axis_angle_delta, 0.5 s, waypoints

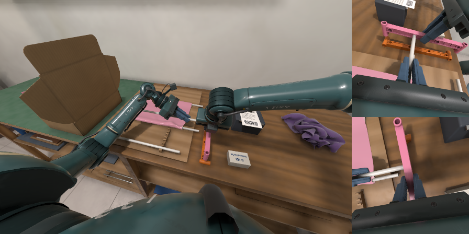R 468 -26 69, 42 0 -91, 0 -100 0, 15. L 501 74 70, 0 -85 -53, -100 0 0, 9. Base. Head 15 42. Camera 110 22 431, 72 19 -67, 26 -97 0

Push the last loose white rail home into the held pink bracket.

right position: 0.0 -0.1 0.0; rotation: 0.43 0.54 0.72 0.3; gripper: 0.0
left position: 0.0 0.3 0.1; gripper: 2.4
head: 0.0 -0.1
